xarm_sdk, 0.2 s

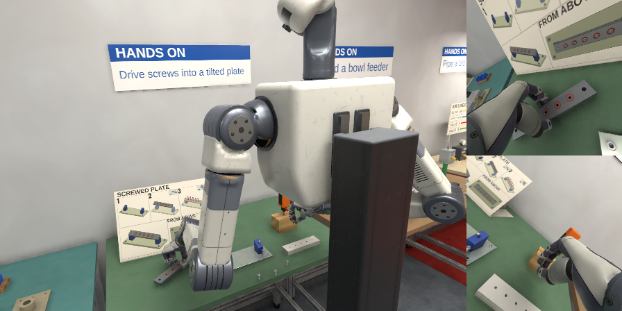R 391 -202 123, 41 6 -91, 90 14 42, 4, tips 16 38 125, 24 58 125, 7 56 125, -10 41 63, -22 40 57. L 487 299 22, 0 0 -100, -85 -53 0, 29, tips 14 -23 124, 25 -67 126, 5 -68 124, -10 -42 57, -21 -41 52. Base. Camera -455 463 701, 88 -40 -26, -43 -90 -5
right.set_servo_cartesian([390.7, -201.8, 123.1, 155.2, 0.2, 99.1])
right.set_gripper_position(34)
right.move_thumb(15.5, 37.9, 124.8)
right.move_index(23.8, 57.7, 125.1)
right.move_middle(6.5, 55.7, 125.3)
right.move_ring(-9.7, 40.6, 62.5)
right.move_little(-21.7, 39.9, 56.8)
left.set_servo_cartesian([486.7, 298.9, 21.7, 179.9, 0.1, -58.2])
left.set_gripper_position(260)
left.move_thumb(14.0, -23.4, 124.3)
left.move_index(25.0, -67.4, 125.6)
left.move_middle(5.1, -68.2, 124.3)
left.move_ring(-10.1, -41.5, 56.5)
left.move_little(-21.5, -40.8, 51.7)
base.move(0.0, 0.0, 0.0)

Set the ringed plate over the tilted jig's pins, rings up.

right.set_servo_cartesian([390.0, -202.2, 123.5, 155.2, 0.2, 99.1])
right.set_gripper_position(8)
right.move_thumb(15.3, 40.6, 123.7)
right.move_index(23.7, 56.4, 124.5)
right.move_middle(6.5, 55.1, 124.6)
right.move_ring(-9.8, 40.6, 62.3)
right.move_little(-21.4, 39.4, 57.2)
left.set_servo_cartesian([478.5, 284.2, 52.7, 181.5, -0.7, -60.2])
left.set_gripper_position(128)
left.move_thumb(19.8, -67.1, 104.2)
left.move_index(20.8, -42.5, 116.4)
left.move_middle(4.9, -48.0, 115.3)
left.move_ring(-10.1, -43.5, 55.5)
left.move_little(-21.5, -41.8, 50.7)
base.move(0.0, -0.1, 0.0)
